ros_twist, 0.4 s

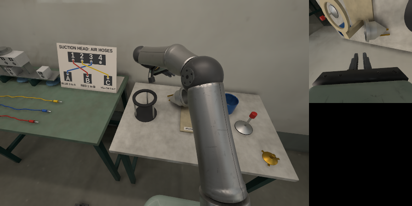R 681 175 1028, 41 -61 -68, 22 79 -58, 14. Base. Camera 11 163 1507, 68 11 -73, 16 -99 0

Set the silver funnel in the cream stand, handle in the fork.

twist: {linear: {x: 0.074, y: -0.027, z: -0.179}, angular: {x: 0.03, y: 0.30, z: -0.22}}
gripper: {position: 0.036}
cmd_vel: {linear: {x: 0.000, y: 0.000}, angular: {z: 0.000}}
